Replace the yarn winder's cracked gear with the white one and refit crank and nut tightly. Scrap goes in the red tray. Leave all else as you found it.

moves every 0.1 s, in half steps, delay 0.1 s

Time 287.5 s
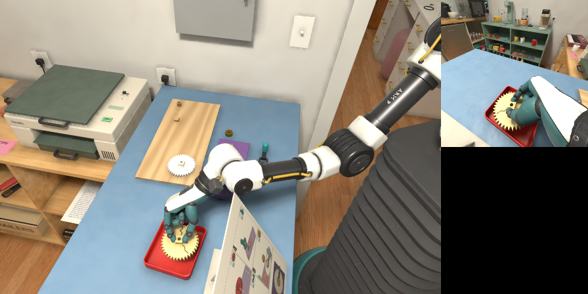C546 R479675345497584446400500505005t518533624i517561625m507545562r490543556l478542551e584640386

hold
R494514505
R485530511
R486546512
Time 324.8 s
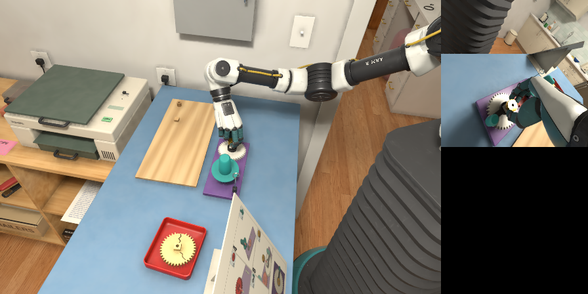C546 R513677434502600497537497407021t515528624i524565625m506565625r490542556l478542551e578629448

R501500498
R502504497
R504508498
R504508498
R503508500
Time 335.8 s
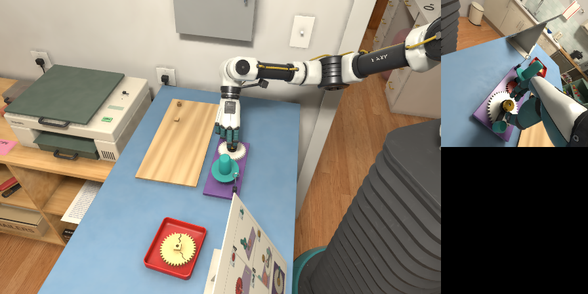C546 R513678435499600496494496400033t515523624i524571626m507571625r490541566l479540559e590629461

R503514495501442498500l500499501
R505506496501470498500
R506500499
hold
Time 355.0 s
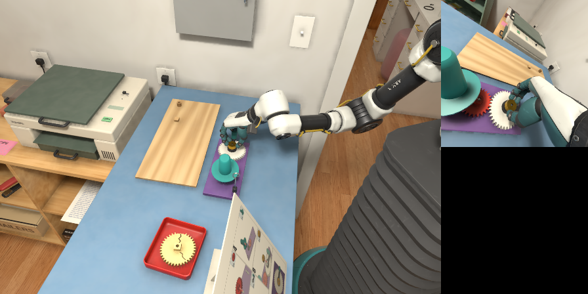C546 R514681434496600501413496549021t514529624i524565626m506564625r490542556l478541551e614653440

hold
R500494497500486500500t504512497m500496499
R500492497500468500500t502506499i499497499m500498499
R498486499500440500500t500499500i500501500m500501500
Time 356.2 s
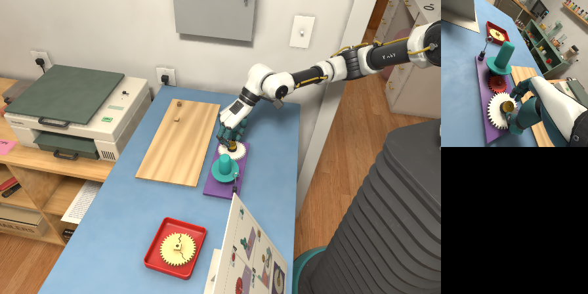C546 R513678434497600498424497435032t514523624i524571626m506570625r490540562l478540555e610627473

R499500502500414500500r500500502
R500502497498412499500m501500500r500500502l501500502
R501508496498420499500r500500502
R501516496500436500500l500500502
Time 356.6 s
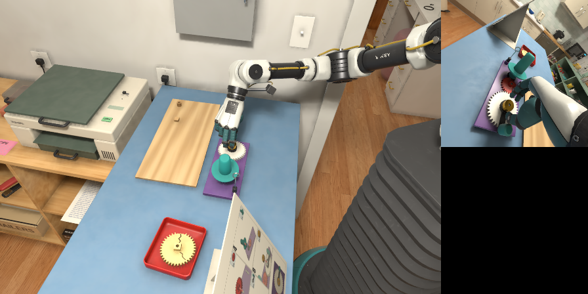C546 R513678435498600496473496404032t514523624i524571626m506570625r490540565l478540557e598628468

R502514497500462500500l500500502
R502504497501484498500
hold
hold
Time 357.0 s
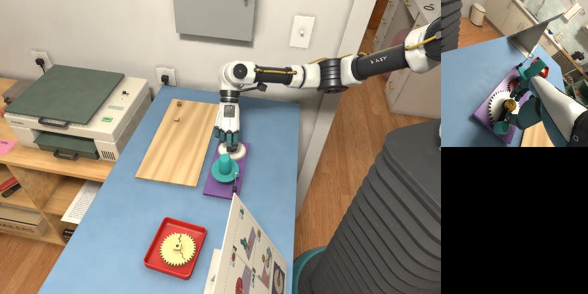C546 R512681434499600496496496400032t514523624i524571626m507570625r490540566l478539559e590631459

hold
hold
R501496498500502500500t501505500i500494500m500496501
R501496498500504500500m500490501
R503496500500506500500t500505500i500494500m500495500
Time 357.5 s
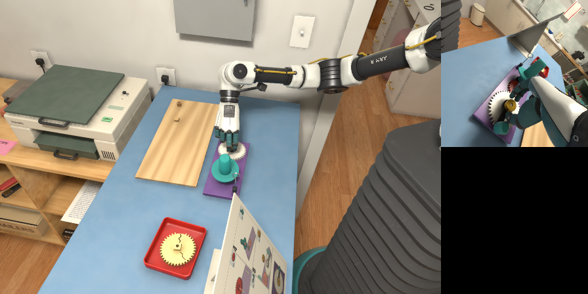C546 R512681434500600496495496400028t515525624i524568626m507568626r490540566l478539559e590631459

R503496500500508500500t500502500i499496500m500494500
R503498500500510500500t500505499i499497499m499499499
R503498500500516500500t501509498i499495498m499496498r500500497l501500498
R503498500500532500500t502513497i499493498m499494497
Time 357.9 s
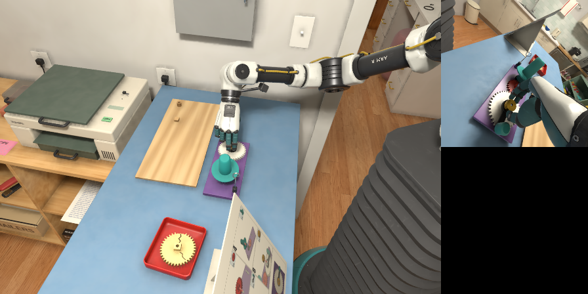C546 R513681434500600496490496401023t514527625i524566626m507564626r490540566l478539559e591630460

R503496500500550500500t502510497i499494498m500496497r500500497l501501497
R503496500502568501500t502508498m500497499r500500497
R503498500502578501500t502507498l501500498
R504496498499582502500t502509498m500496499r500500497l500500498
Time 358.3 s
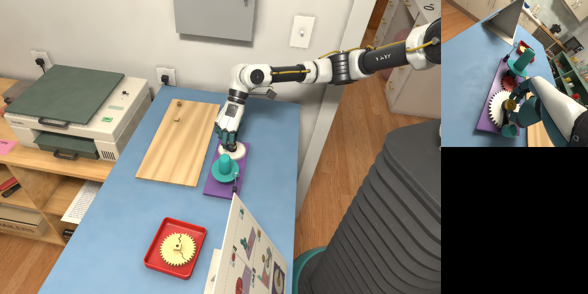C546 R513681435499600497453497412021t514529624i524566625m506564625r490541562l479540556e599629468

R504496498499582502500t502510497i499492498m500495498l500500498
R502496497499582502500t502511497r500501497l500500498
R503496495500584500500r500501497l500501498
R503496495500590500500l500501498
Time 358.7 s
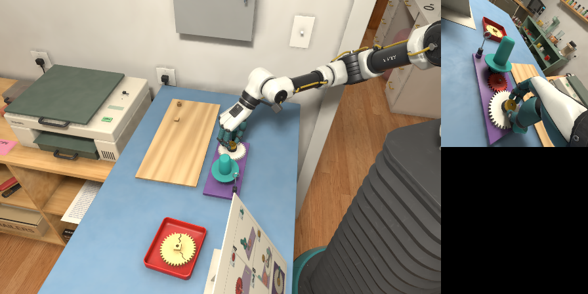C546 R513681435497600498417496445021t514529624i525565625m506564625r490541560l479540554e611630472

R501496496500596500500i498493498r500501498l500501498
R501496496500604500500
R501496496502606501500
R501496496503590500500t503511497r500501499
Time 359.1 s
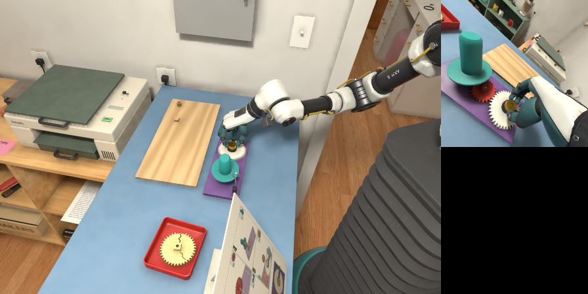C546 R513681435496600499400496507021t514529624i524565625m506564625r490542557l478541551e616645456

R499496494501566498500
R501496496501536498500
hold
hold
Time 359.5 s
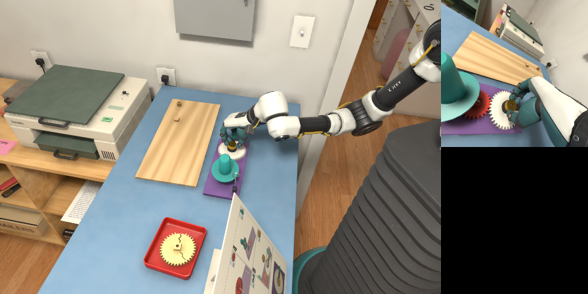C546 R513681434496600501415496552021t514529624i524565625m506563625r490543556l478541551e613653438

R500496497501498498500
R500494497500486500500t502505499i499497499m500498499
R500492497500470500500t500499500i500501500m500501500
R500486497500440500500t500498500i500503500m500503500
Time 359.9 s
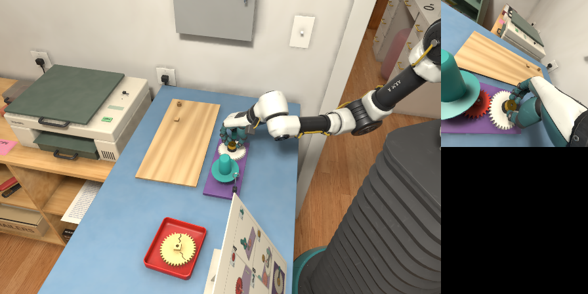C546 R513681434496600501412496547022t514528624i524566625m506564625r490543556l478541551e613653438

R500480500500412500500t499496500i500504500m500504500
R502480501500400500500
R502486501500398500500t500498500m500504500r500499502l500499501
R501492498500406500500t501499500r500499504
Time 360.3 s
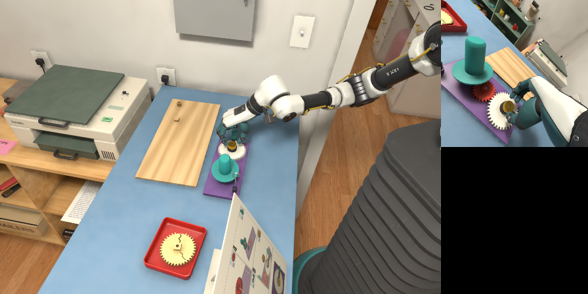C546 R513678434496600500401496491029t513524624i524570625m506568625r490542556l478541551e615643459

R501496498500412500500l501498505
R498498499500416500500r500499506
R497498500498420499500
R497498500498418499500r500499505l500500502
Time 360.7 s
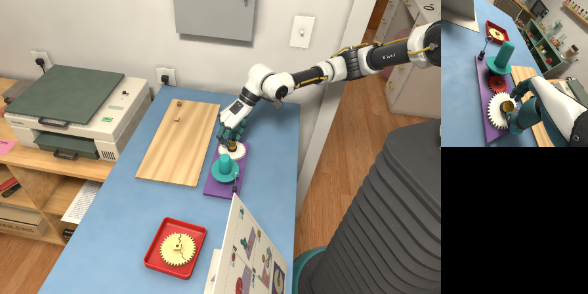C546 R513678435497600499424497436031t514524624i524570625m506570625r490541562l479539556e610628473

R500498500500414500500r500500502l500500502
R500500497500408500500r500500502
R500506497498412499500l500500502
R499514494498428499500
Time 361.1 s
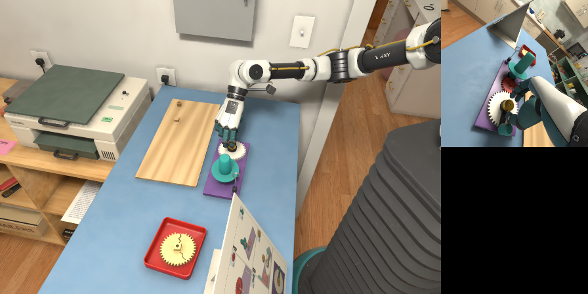C546 R513678435498600497474497404031t514524624i524570625m506570625r490540565l479539558e598628468

R501514496500450500500
R502506497500476500500
hold
hold
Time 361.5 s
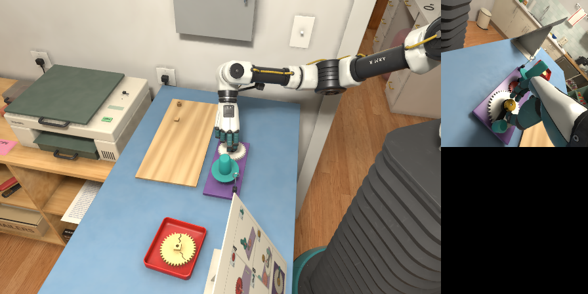C546 R512681434499600496503496400031t514524624i524570625m506570625r490540566l478539559e588631457

hold
R504498498
hold
Rt501509500i500495500m500491500
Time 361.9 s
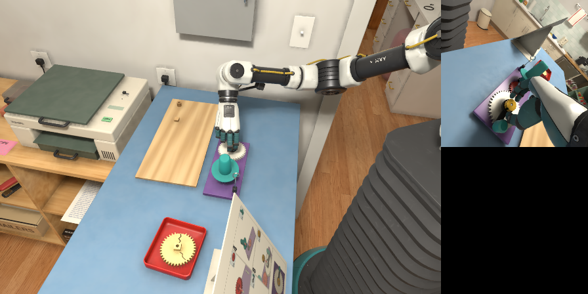C546 R513681434500600496503496400031t514524624i524570625m506570625r490540566l478539559e588631457

R501496498500502500500
R501496498500504500500t500504500i500495500m500496500
R501496498500506500500t500501500i500499500
R503496500500510500500t501506498i499497499m500498498r500500499
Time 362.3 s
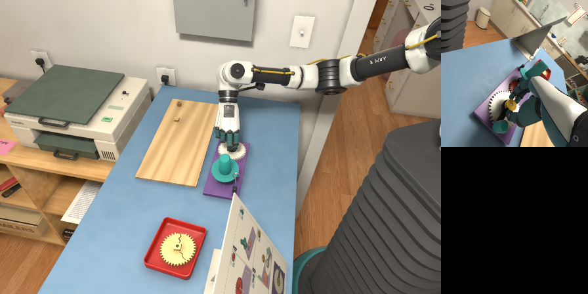C546 R513681434500600496501496400023t515527625i524566626m506565626r490540566l478539559e588631457

R503496500500512500500t501511497i499495499m500495498r500500497l501500497
R503498500500524500500t501509498i499496499m500496499
R503496500502542501500i499495499m500495499r500500497
R503496500502562501500m500496499r500500497l501501498
